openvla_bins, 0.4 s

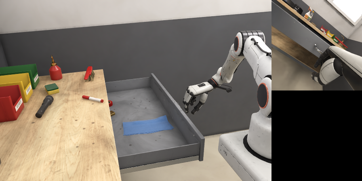R 330 121 1338, -28 90 33, -95 -20 -25, 7, tips 21 46 176, 25 87 178, 7 62 105, -14 57 94, -31 56 85. Camera 669, -6 -91 -40

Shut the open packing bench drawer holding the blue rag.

103 133 125 128 128 128 14 128 128 128 128 128 128 128 128 128 128 128 128 128 128 128
